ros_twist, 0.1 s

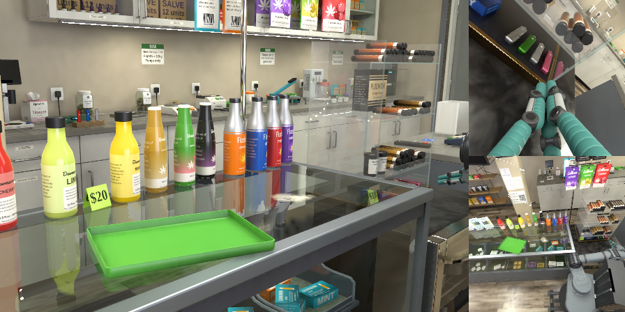R -287 -555 57, 17 -92 -35, 0 -35 94, 2. Base. Camera 1094 449 442, -49 -85 -19, -87 50 1

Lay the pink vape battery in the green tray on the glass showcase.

twist: {linear: {x: -0.016, y: -0.009, z: 0.001}, angular: {x: -0.14, y: 0.11, z: -0.01}}
gripper: {position: 0.000}
cmd_vel: {linear: {x: 0.000, y: 0.000}, angular: {z: 0.00}}
